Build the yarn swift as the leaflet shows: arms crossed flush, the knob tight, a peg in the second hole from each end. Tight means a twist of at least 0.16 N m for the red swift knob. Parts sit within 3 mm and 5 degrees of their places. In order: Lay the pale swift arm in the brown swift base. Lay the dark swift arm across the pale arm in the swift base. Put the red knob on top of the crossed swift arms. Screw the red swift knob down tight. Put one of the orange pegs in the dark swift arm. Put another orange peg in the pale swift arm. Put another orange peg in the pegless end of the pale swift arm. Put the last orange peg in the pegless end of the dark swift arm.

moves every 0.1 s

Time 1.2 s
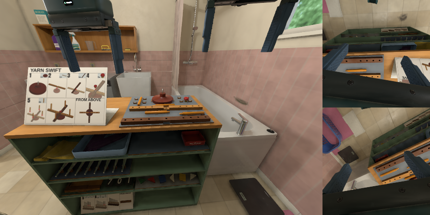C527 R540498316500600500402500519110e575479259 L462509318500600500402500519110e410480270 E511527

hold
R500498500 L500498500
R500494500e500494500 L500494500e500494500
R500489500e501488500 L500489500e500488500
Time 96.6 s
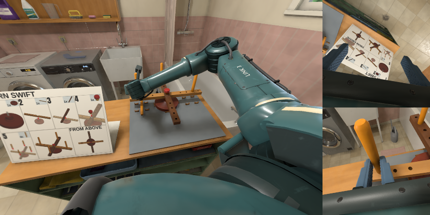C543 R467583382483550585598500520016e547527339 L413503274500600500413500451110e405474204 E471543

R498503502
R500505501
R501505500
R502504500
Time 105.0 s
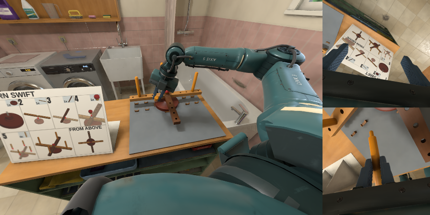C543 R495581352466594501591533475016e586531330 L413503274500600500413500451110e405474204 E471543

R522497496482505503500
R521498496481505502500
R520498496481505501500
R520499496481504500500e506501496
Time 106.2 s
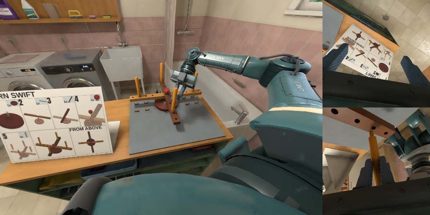C543 R516580348460572443584503445016e591537327 L413503274500600500413500451110e405474204 E471543

R501501499
hold
hold
hold
R501501501500500499500
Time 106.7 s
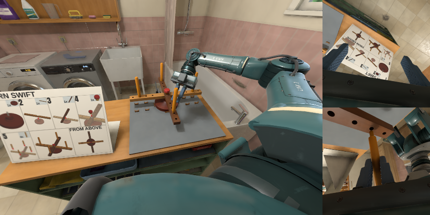C543 R516581347460570441583500445016e591537327 L413503274500600500413500451110e405474204 E471543

R503502501
R503504500
R502505500
R500505501
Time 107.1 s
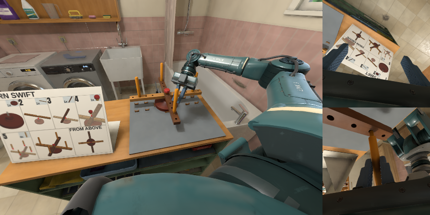C543 R517582348461570441583499445016e591537327 L413503274500600500413500451110e405474204 E471543

R499504502
R499503501
R500503499
R500505499
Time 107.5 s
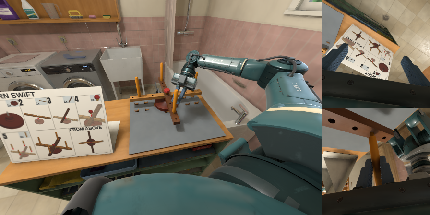C543 R517584348461570441583499445016e591538327 L413503274500600500413500451110e405474204 E471543

R500506500
R500506500
R500506500
hold
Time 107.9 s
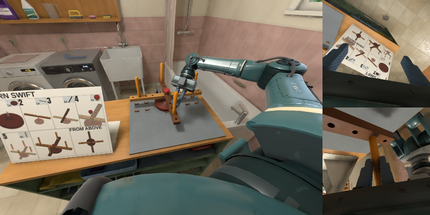C543 R517586348461570441583499445016e591539327 L413503274500600500413500451110e405474204 E471543

R500501500
R500499500
hold
R500499500
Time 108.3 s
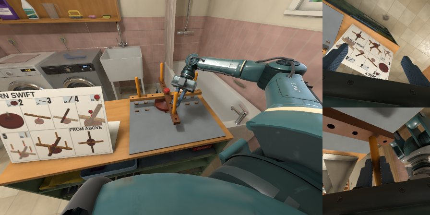C543 R517586348461571441583499445016e591539327 L413503274500600500413500451110e405474204 E471543

hold
hold
R502499500
R503499501
R504499501
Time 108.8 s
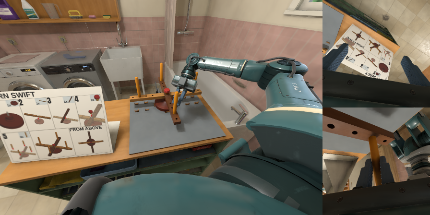C543 R518586348461570441583500445016e591539327 L413503274500600500413500451110e405474204 E471543

R504499501
hold
R501500500
R499500500
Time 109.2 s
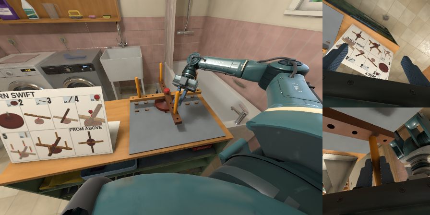C543 R519586348461570441583500445016e592539326 L413503274500600500413500451110e405474204 E471543

R498500500
R497500499
hold
hold
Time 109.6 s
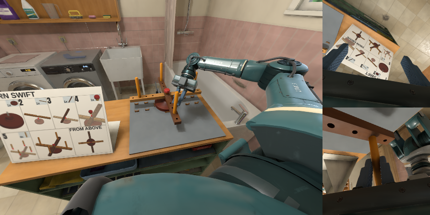C543 R518586348461571441583499445016e592539327 L413503274500600500413500451110e405474204 E471543

R499500500
hold
hold
R500500500500500500515
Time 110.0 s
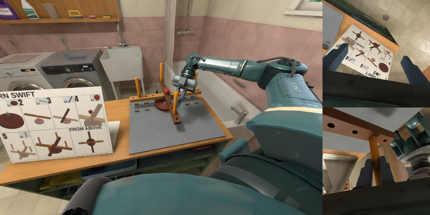C543 R518586348461570441583499445016e591539327 L413503274500600500413500451110e405474204 E471543

R500500500500500500514
hold
hold
hold
hold
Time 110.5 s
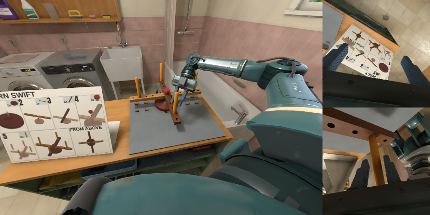C543 R518586348461570441583499445030e591539327 L413503274500600500413500451110e405474204 E471543

R506489508500500500515
R512477517
R516467526
R519464529
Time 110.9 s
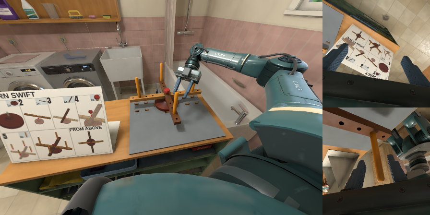C543 R523576356461570441583500445045e590537328 L413503274500600500413500451110e405474204 E471543

R520462532e485484508
R520463531e482484509
R517469526
R513477520e483485507
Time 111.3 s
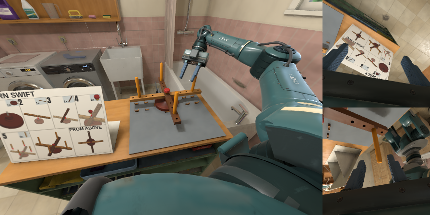C543 R530562367461570441583500444045e584531331 L413503274500600500413500451110e405474204 E471543

R508487511e489486505
hold
hold
hold
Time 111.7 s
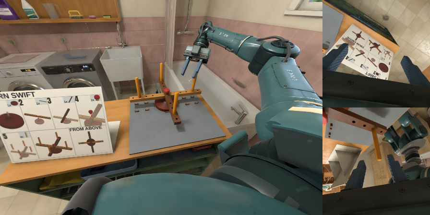C543 R532560369461570441583499445045e581528332 L413503274500600500413500451110e405474204 E471543

hold
hold
hold
hold
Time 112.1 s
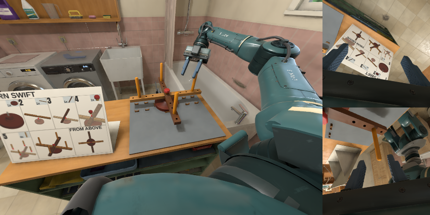C543 R532560369461570441583499445045e581528332 L413503274500600500413500451110e405474204 E471543

hold
hold
hold
hold
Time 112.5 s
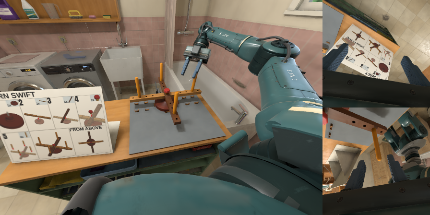C543 R532560369461570441583499445045e581528332 L413503274500600500413500451110e405474204 E471543

done
